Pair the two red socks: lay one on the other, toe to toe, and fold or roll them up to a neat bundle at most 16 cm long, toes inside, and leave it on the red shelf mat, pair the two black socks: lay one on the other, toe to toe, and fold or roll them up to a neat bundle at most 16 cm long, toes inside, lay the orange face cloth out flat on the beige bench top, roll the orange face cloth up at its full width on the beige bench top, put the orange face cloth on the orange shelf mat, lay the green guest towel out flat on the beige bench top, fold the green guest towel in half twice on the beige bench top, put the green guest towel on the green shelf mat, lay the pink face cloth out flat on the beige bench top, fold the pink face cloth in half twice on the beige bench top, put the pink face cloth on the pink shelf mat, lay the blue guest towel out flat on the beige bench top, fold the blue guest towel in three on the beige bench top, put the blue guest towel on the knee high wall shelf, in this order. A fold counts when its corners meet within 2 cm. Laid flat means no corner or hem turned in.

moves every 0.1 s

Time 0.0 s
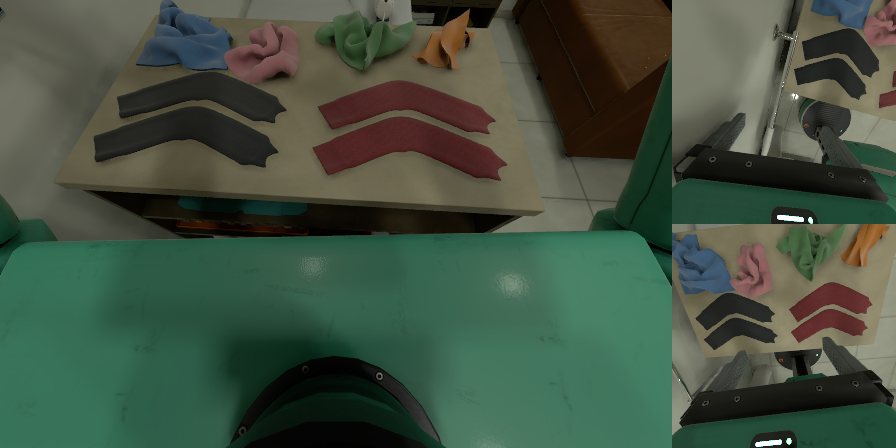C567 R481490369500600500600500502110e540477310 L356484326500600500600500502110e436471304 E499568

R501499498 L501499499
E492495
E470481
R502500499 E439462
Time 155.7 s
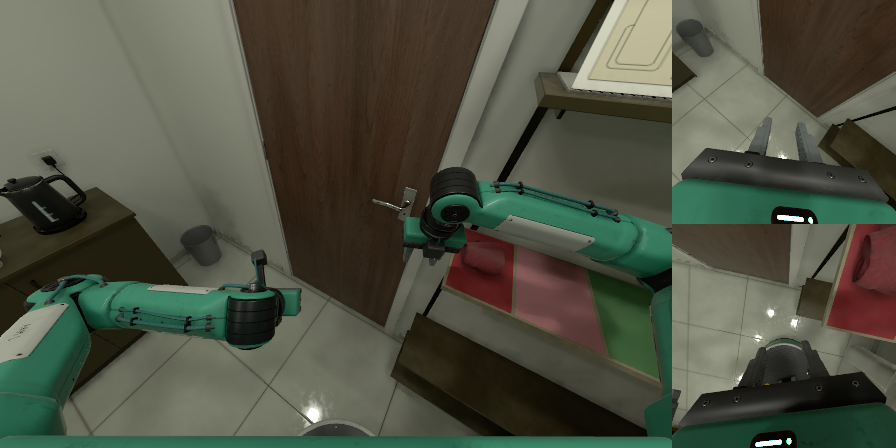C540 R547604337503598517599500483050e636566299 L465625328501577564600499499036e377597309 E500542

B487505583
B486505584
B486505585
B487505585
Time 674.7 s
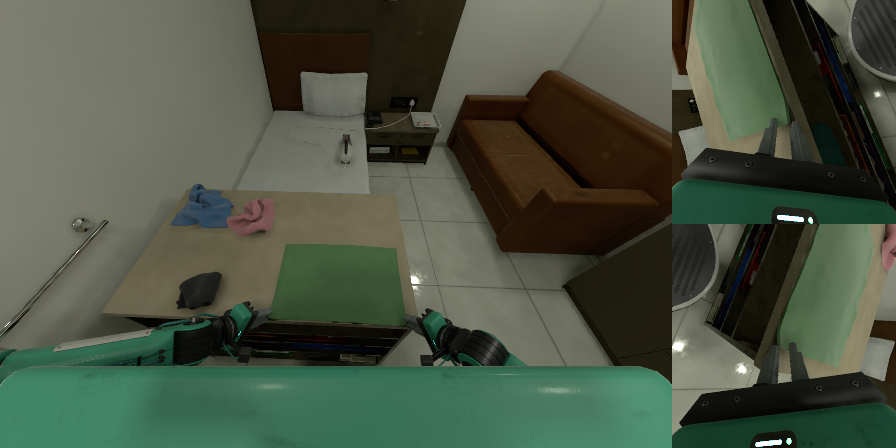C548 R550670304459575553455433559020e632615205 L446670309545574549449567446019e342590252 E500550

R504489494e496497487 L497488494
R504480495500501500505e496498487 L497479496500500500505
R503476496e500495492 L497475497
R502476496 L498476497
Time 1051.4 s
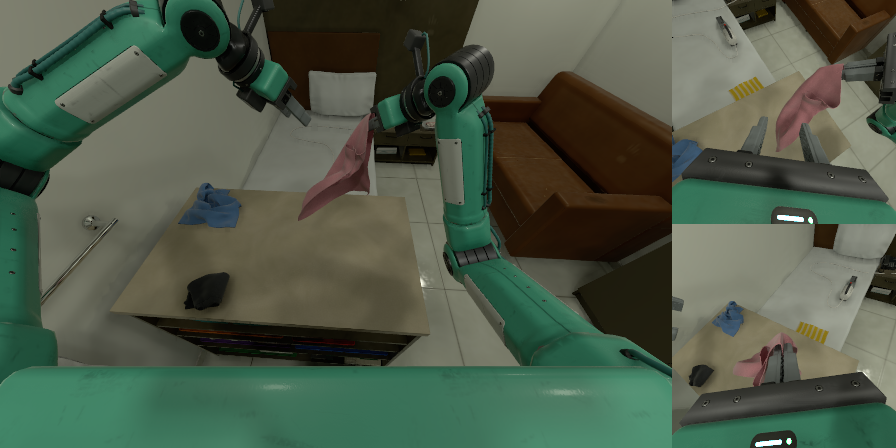C548 R517561380456563564582500557002e575609319 L478552371543578544572500431048e374545316 E500550

R501483496494489495500e519467516 L488499490502502499500
R500484496496488497500e519471512 L483498487503503497500
R498483496496488497500e518472509 L479497485504504496500e475508478
R498483496497487497500e517471509 L477498484504504496500
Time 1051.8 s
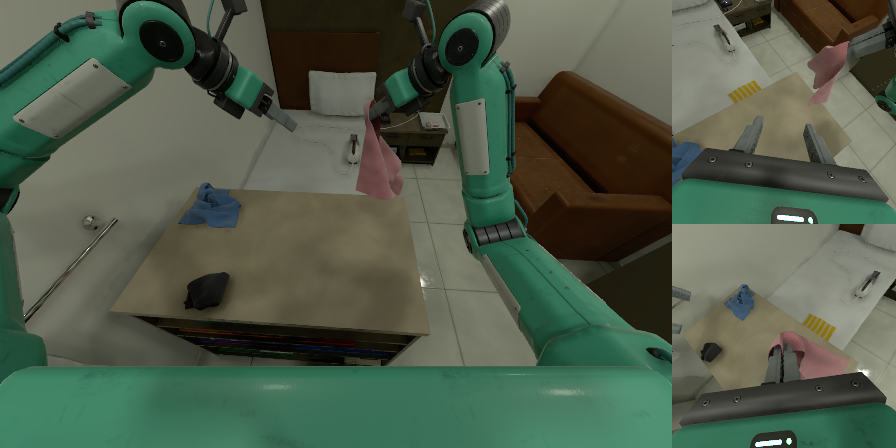C548 R517555379450570551571500570002e583596325 L471552366548575546569500428060e365548309 E500550

R498484496497487497500e516472507 L478501484503504496500
R499487496497488497500e514474506 L481506485503504496500
R499488497498491498500e510479504 L487512486506502494500
R499491497499494499500e508485503 L492520488508500491500
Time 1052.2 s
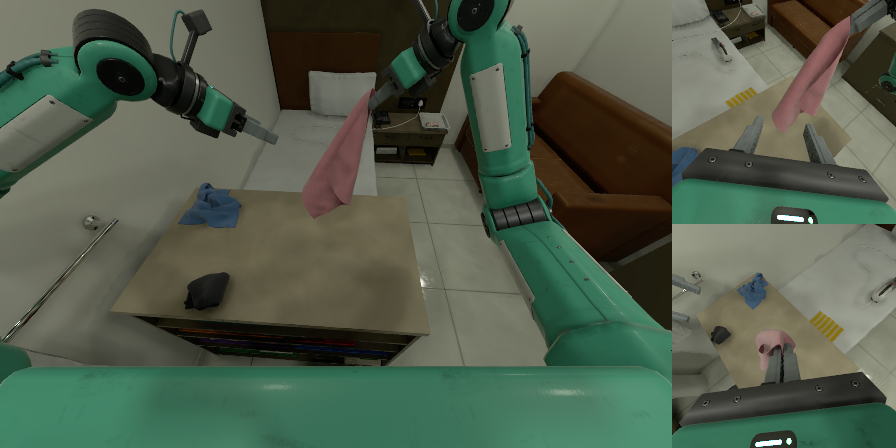C548 R516549378445575538557500582002e589585328 L462556360556566549566500425060e354553297 E500550

R498492497500495500500e506488502 L495527490509500490500
R499493498500495500500e506489501 L497531491509500490500
R499493498500495500500e505489501 L498531491509500490500
R499493497500496500500e505489501 L499531490509501490500
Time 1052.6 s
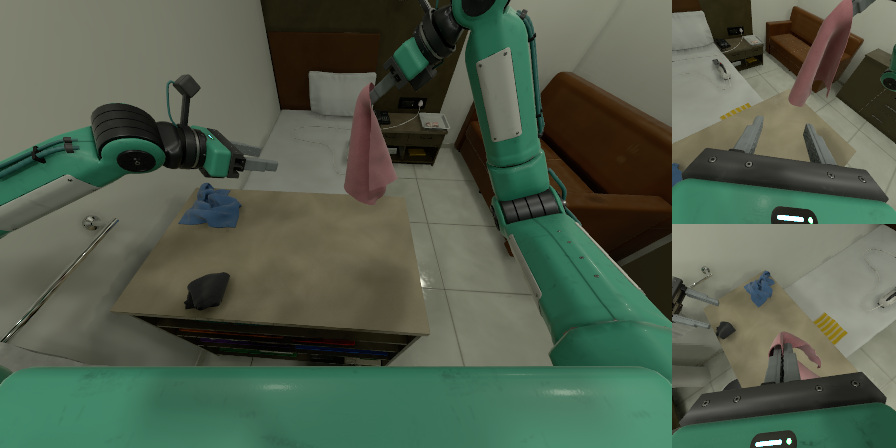C548 R515546378444575534552500586002e592579328 L460568357564552556566500425060e346563283 E500550

R499494497500496499500e505489501 L499532490509501490500
R499494497500495499500e504488501 L498532490509500489500
R499493498499495500500e504489501 L498532490509500489500
R499493497499495500500e504489501 L499531490509500490500
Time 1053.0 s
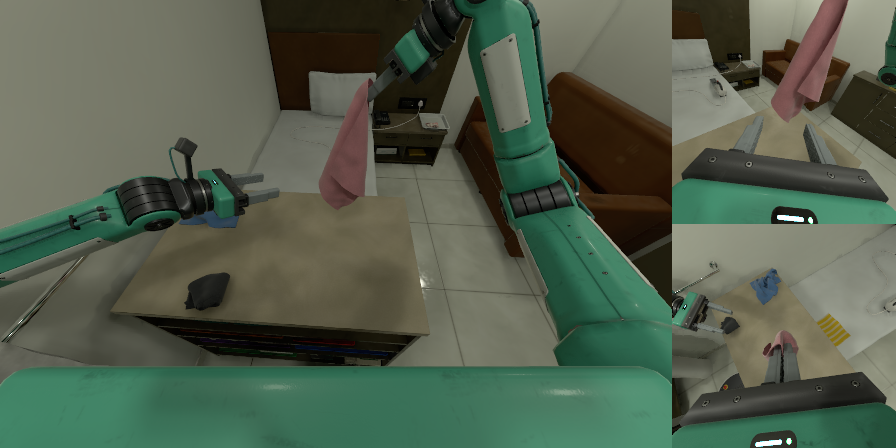C548 R514544377442576529545500589002e594575329 L459584353572531562565500424060e341570270 E500550

R500494497500496499500e504490501 L500529491508500491500
R500494498500496499500e503490501 L500527491507500491500e501528482
R500496498500497500500e502494501 L500520493505500494500e502522487
L500508496503500498500e501510495
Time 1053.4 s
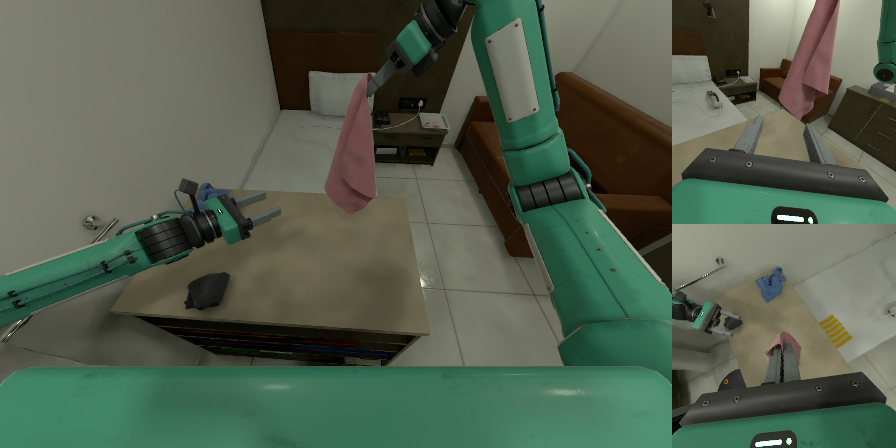C548 R513542377441577526541500591002e596570329 L459594350575517564565499424060e341580262 E500550

hold
L501499499
hold
hold
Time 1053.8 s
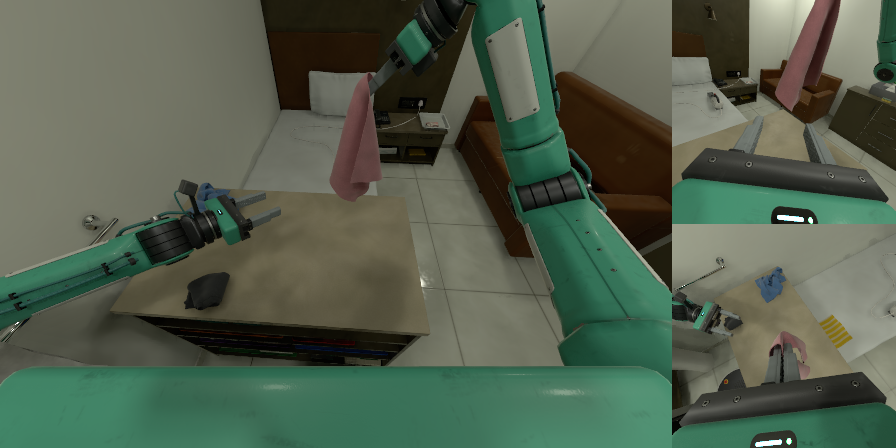C548 R513542377441577526541500591002e596570329 L459594350575517564565500424060e341580262 E500550

hold
hold
hold
hold
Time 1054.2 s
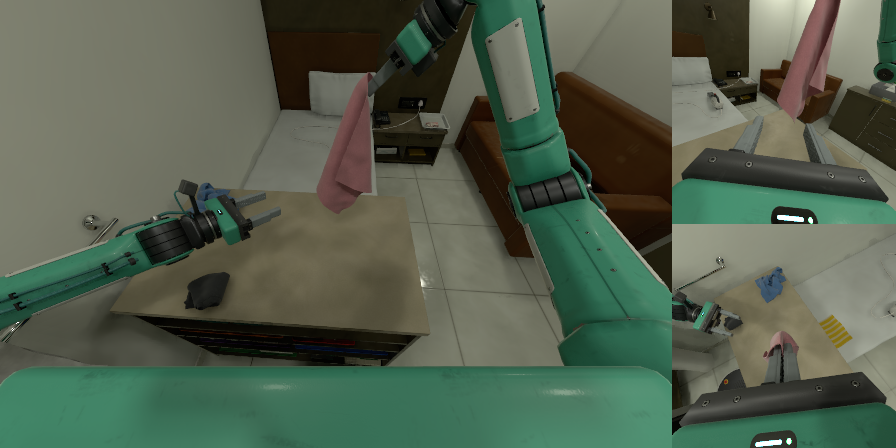C548 R513542377441577526541500591002e596570329 L459594350575517564565500424060e341580262 E500550

hold
hold
hold
hold
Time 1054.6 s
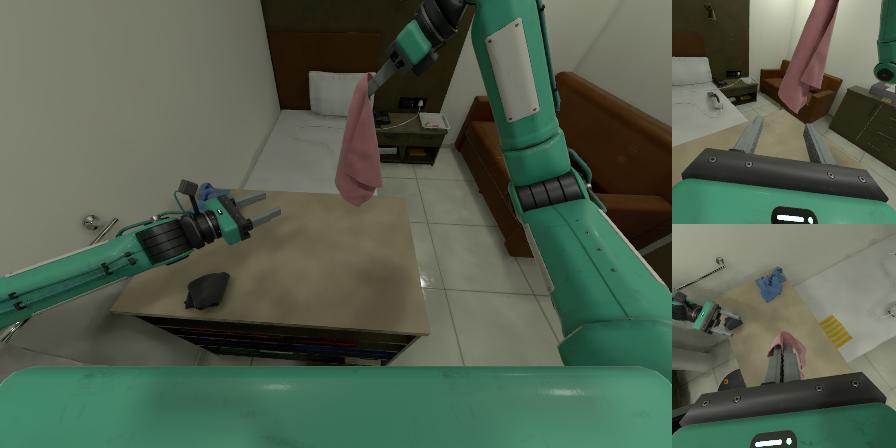C548 R513542377441577526541500591002e596570329 L459594350575517564565500424060e341580262 E500550

hold
hold
hold
hold
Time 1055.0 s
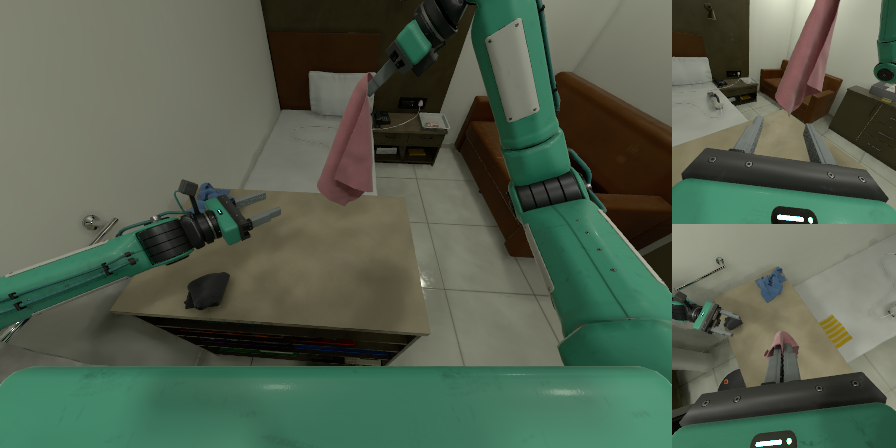C548 R513542377441577526541500591002e596570329 L459594350575517564565500424060e341580262 E500550

hold
hold
hold
hold
